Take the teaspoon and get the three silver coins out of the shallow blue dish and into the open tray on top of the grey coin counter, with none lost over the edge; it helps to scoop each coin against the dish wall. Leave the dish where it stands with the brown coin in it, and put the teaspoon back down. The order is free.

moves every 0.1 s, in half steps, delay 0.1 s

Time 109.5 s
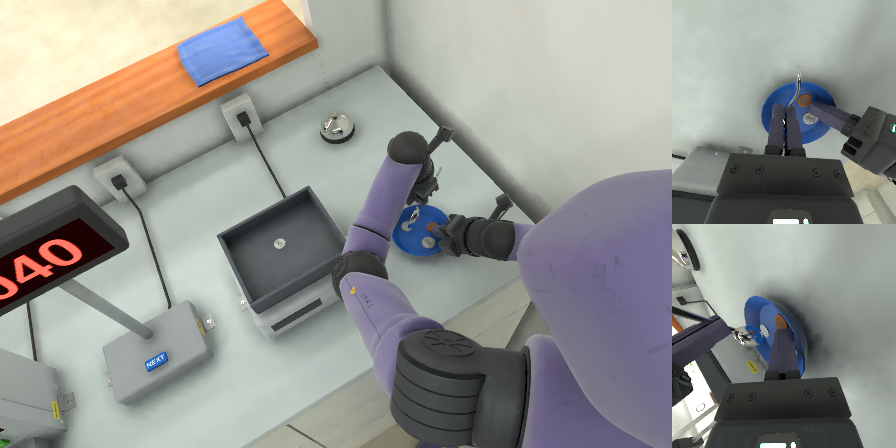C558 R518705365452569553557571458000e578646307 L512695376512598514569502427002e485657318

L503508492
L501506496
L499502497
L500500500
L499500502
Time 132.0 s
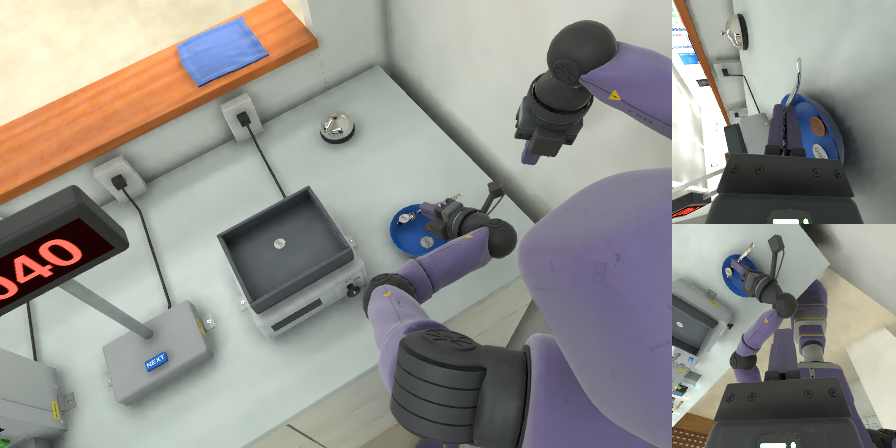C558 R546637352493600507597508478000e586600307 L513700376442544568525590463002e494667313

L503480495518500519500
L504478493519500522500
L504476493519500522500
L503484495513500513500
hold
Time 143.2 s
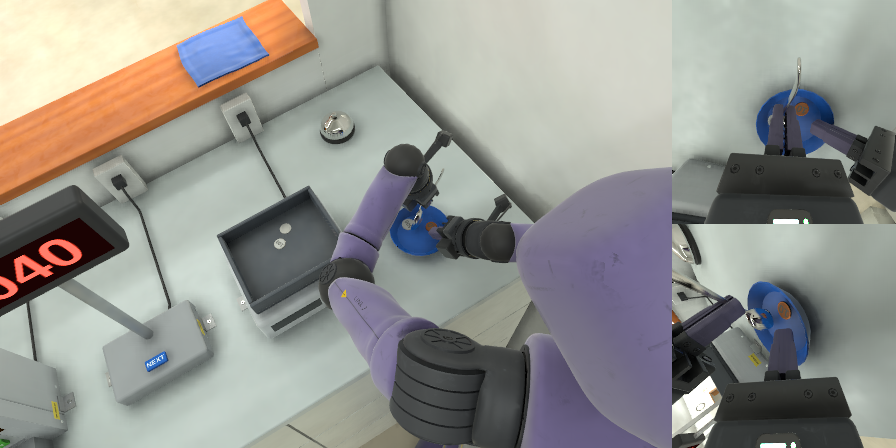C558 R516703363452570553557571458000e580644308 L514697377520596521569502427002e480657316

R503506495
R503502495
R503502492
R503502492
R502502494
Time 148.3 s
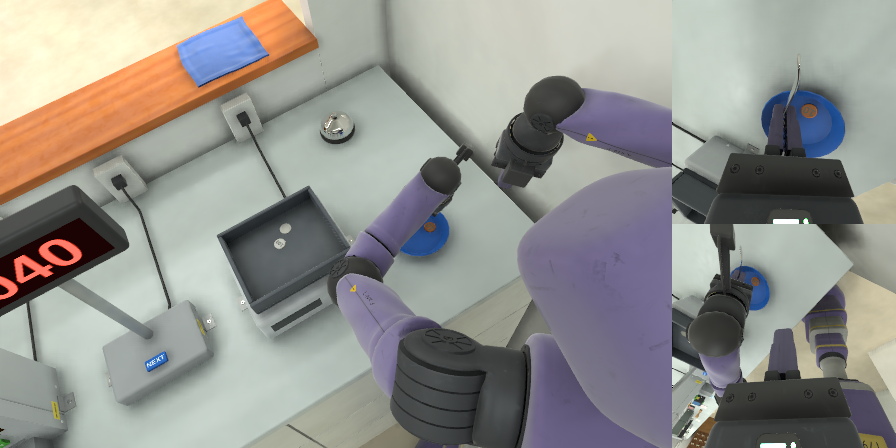C558 R542650353490599512594513470000e588606308 L513699376487593535563535430002e483658316

R521440487498488496500 L503502495524500526500
R513466492 L501504496524500526500
L499504497524500526500
L501504498524500526500
L502504497522500524500
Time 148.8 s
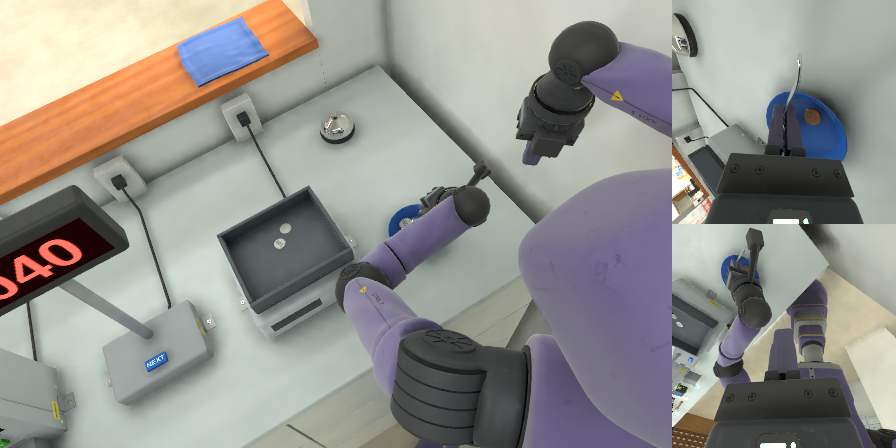C558 R547637352493599507597508478000e587600306 L513700376466577554550563441002e485661315

L503504495520500523500
R502498494 L506504492519500522500
L506500492511500512500
hold
hold
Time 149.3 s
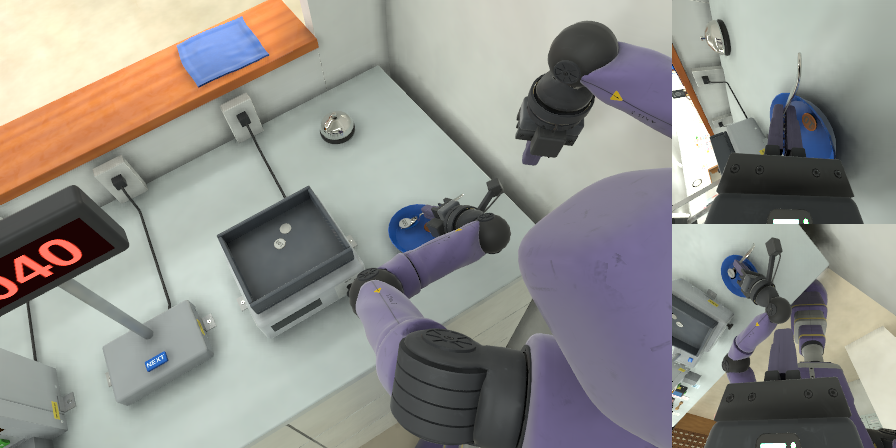C558 R547637352493599507597508478000e587600306 L514701375452559565536581453002e490665314

hold
L499498497502500501500
hold
R503502495
hold
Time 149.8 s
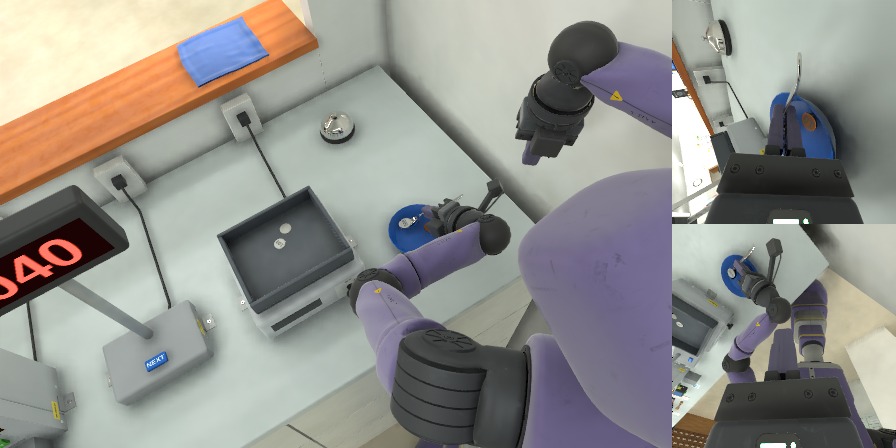C558 R547637352493599507597508478000e587600306 L514701375452558566535581454002e490665314

hold
hold
L498498499502500501500
L496498499502500504500
L493498500504500505500
L493498500504500505500
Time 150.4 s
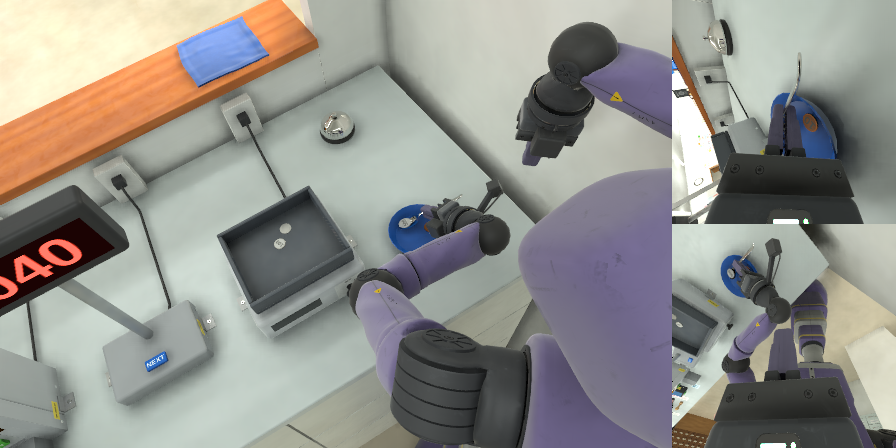C558 R547637352493599507597508478000e587600306 L514701375451557566534582454002e490665314

L496498499504500505500
L498496499506500506500
L498494499507500507500
L498492499509500508500
L501490498511500512500
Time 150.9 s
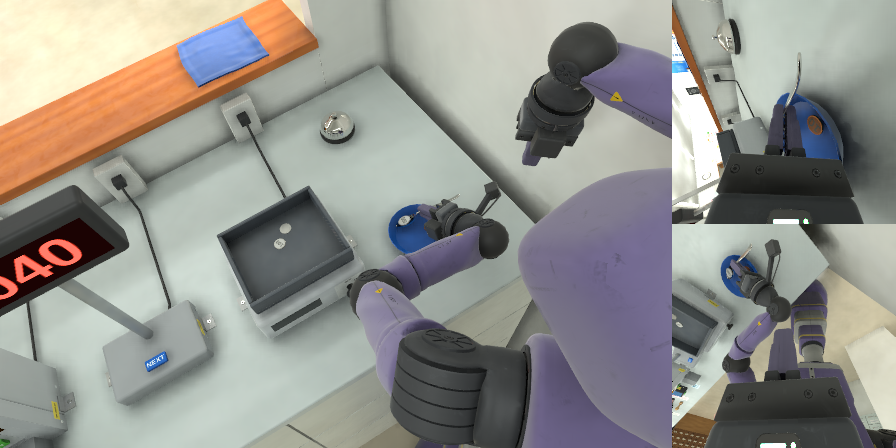C558 R547637352493599507597508478000e587600306 L512701376448551569530586459002e490665314

L502486497513500513500
L504482493515500517500
L506480492517500518500
L507480493518500519500
L507478493520500521500
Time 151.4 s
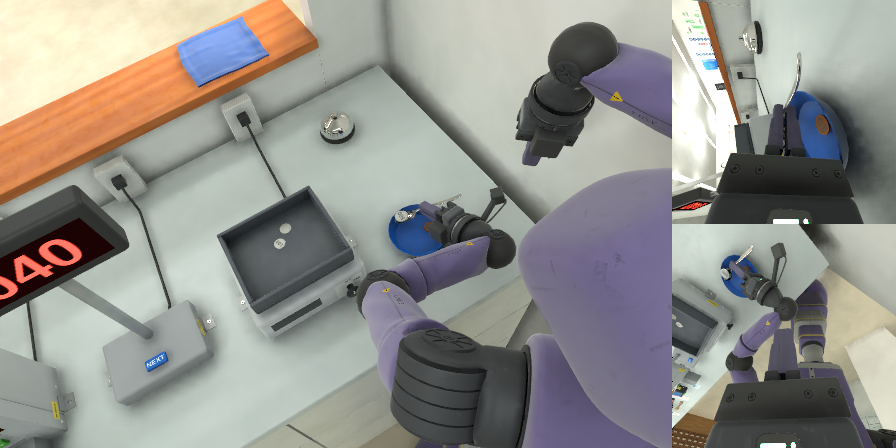C558 R547637352493599507597508478000e587600306 L513698375442534574517594470002e493666314

L503484495513498513500
hold
L501498496
hold
hold
Le506508492
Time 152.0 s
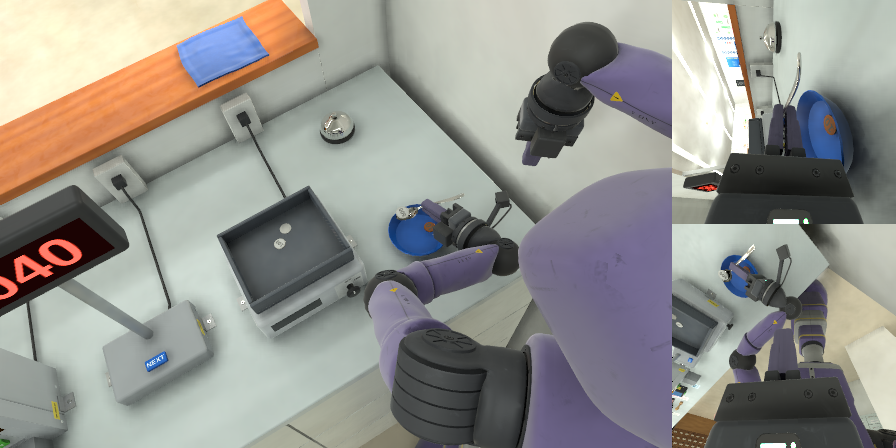C558 R547637352493599507597508478000e587600306 L513695375439521576508597479002e495667314

L501498498e510522478
Le513528470
Le514528468
Le517526468
L501496496502502501500e515522471
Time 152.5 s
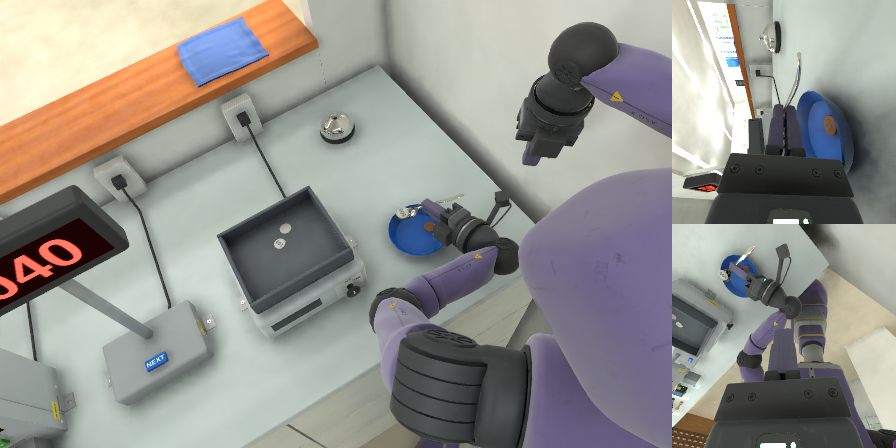C558 R547637352493599507597508478000e587600306 L513695375439522576508597478002e497672308

L498488492503506502500e498510482
L496478488507510504500
L495468487509516504500
L490456483509516504500
L482440483508510506500
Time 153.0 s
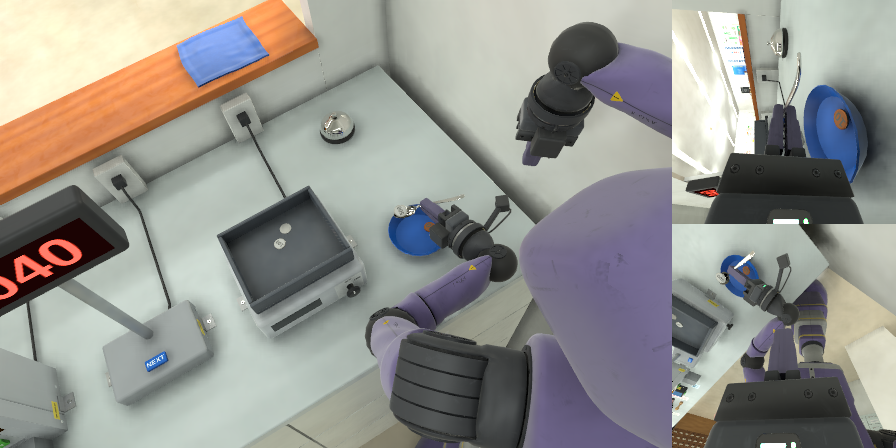C558 R547637352493599507597508478000e587600306 L512691373445517582504598482002e493675302

L477430484508504506500
L471426485507496504500
L464428485505488503500
L454436486503482502500e487492505
L442450483501476503500e489496498
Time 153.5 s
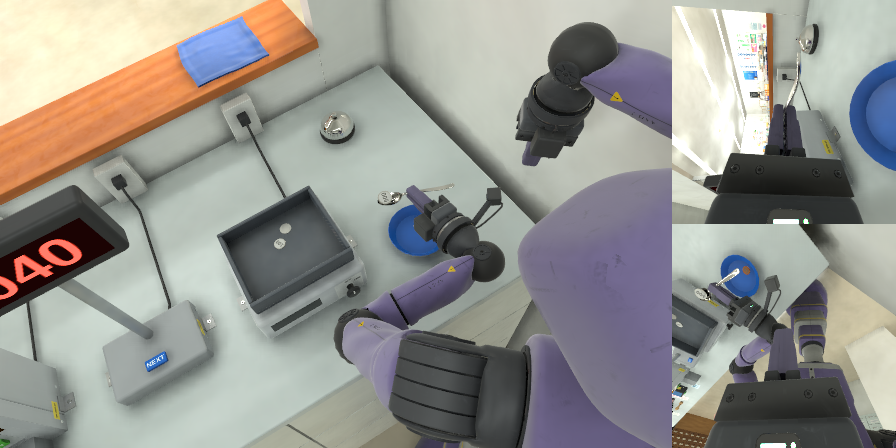C558 R547637352493599507597508478000e587600306 L505673369446511583500599487002e482671301

L430466479502472501500
L425480476501472498500
L424490473498476496500
L425500469496482492500
L426508467495488489500
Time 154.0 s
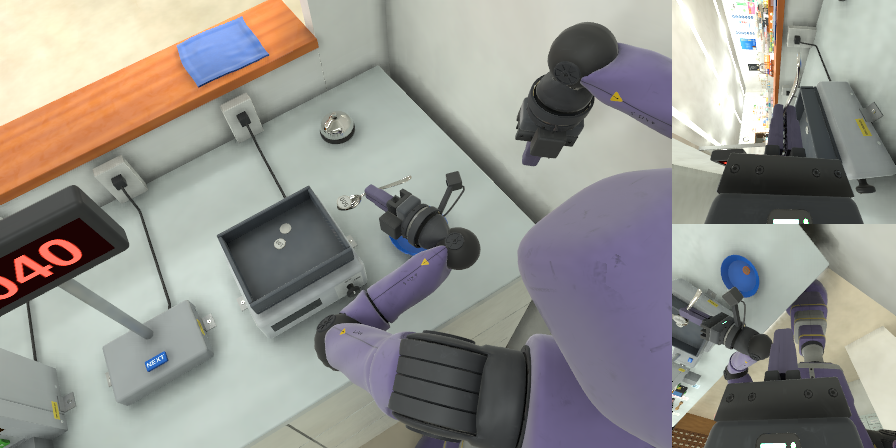C558 R547637352493599507597508478000e587600306 L486665364429512569504599487002e475668298

L434512470495494487500
L450512474496498488500
L461510479497498491500
L466508482496498492500
L472508484495498487500
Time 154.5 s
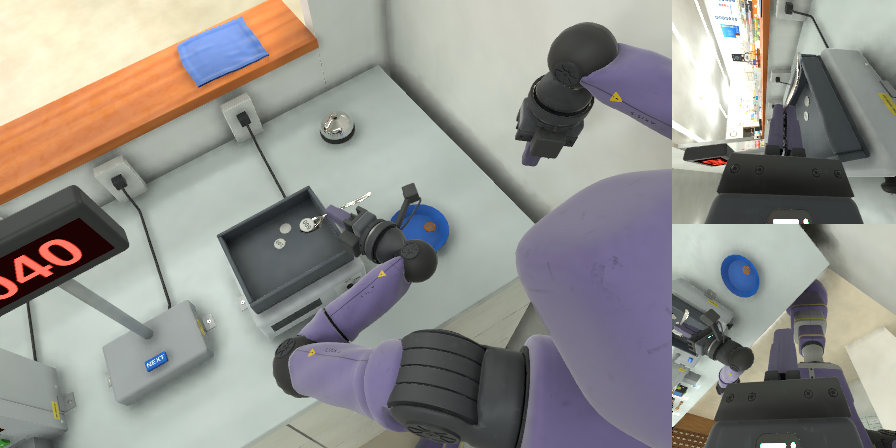C558 R547637352493599507597508478000e587600306 L470668357428522566515598484002e463661288

L485508490492498480500
L493510496489498473500
L497510498488500471500
L497508498488500471500e494494498
L496508499488500471500
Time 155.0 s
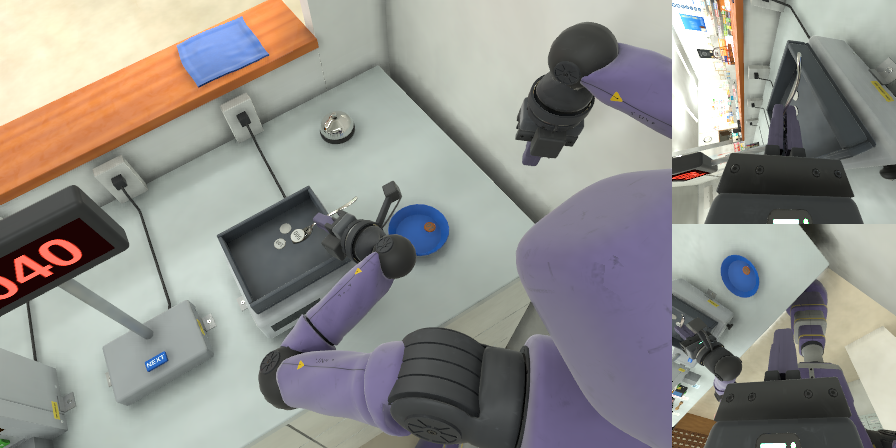C558 R547637352493599507597508478000e587600306 L465671355434542562534591476002e460659284

L496508499488500471500
L494508498490500472500
L493508500490500472500
L493510500487500469500
L493508500485500468500
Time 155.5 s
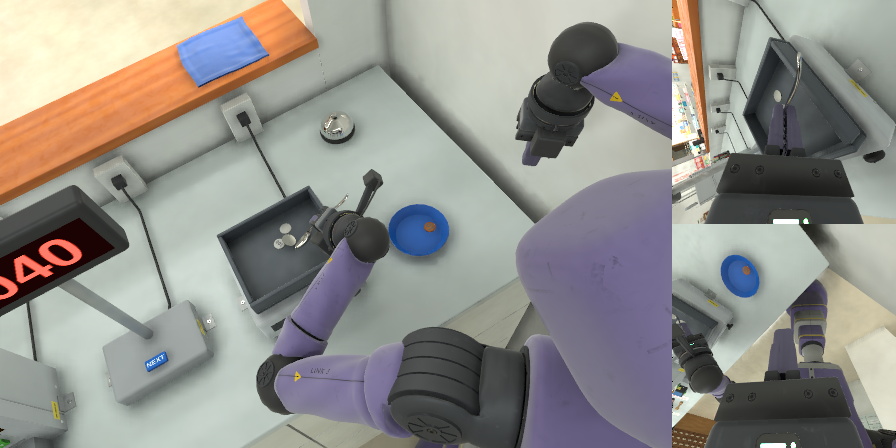C558 R547637352493599507597508478000e587600306 L463674356449565557558574467002e459659283

L493500500488500468500
L490494501488500468500
L490488501488500468500
L493488500490500472500
L498492499
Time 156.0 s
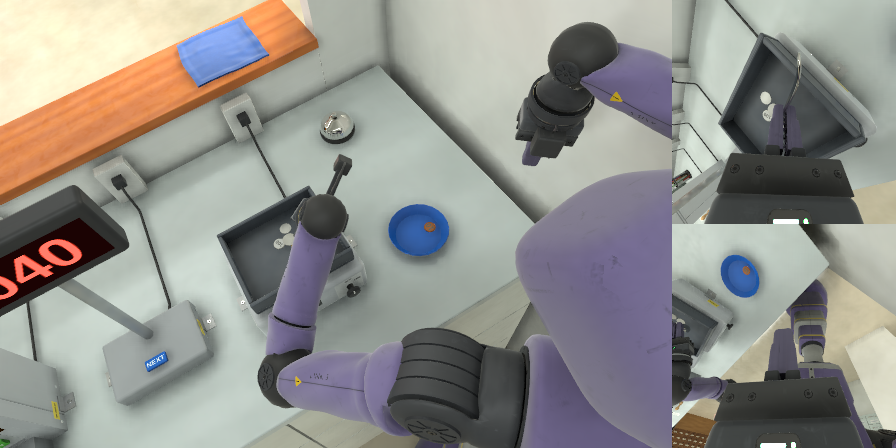C558 R547637352493599507597508478000e587600306 L461674357474584547578547459002e460658285

hold
L501498496500500500500
L501498496
hold
L506490499500502500500
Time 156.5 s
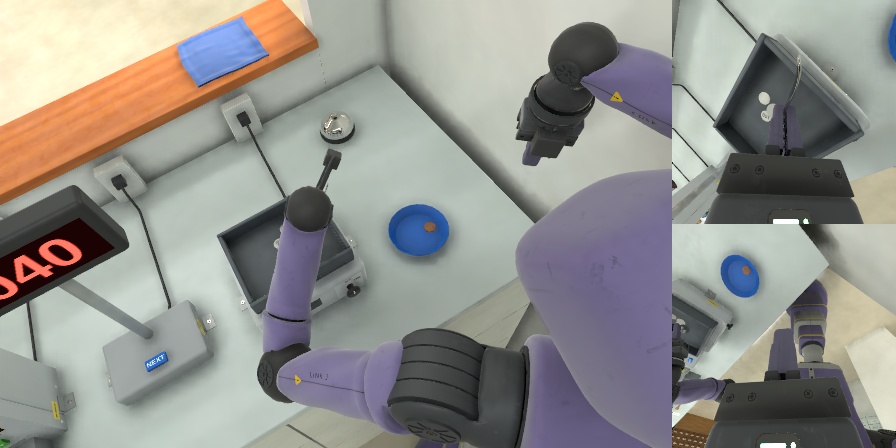C558 R547637352493599507597508478000e587600306 L460673357480587546581541458002e460658286

L517474504499510497500
L527460506498518496500
L529454507498520496500
L538458511501526498500
L559466520507544504500
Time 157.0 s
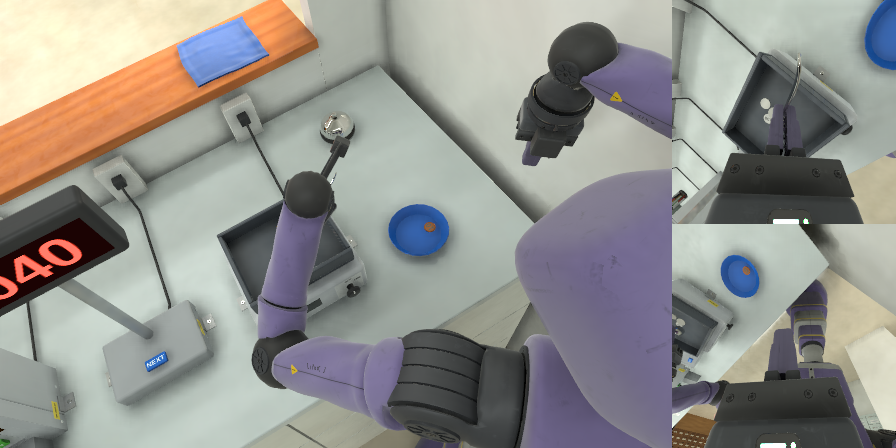C558 R547637352493599507597508478000e587600306 L465666359486588546577539449002e458654291

L574476526509558511500
L579488526513564516500
L579496526516564516500
L579498526516564516500
L577504525517564518500
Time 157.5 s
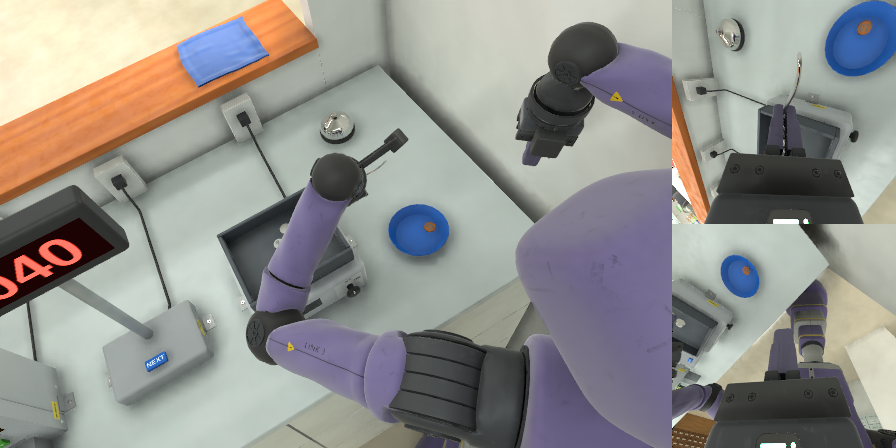C558 R547637352493599507597508478000e587600306 L484661367503583556537551422002e458648297

L580514525517564518500
L580528525518564517500
L578544524518564517500
L578558521515564517500
L578566521515562517500
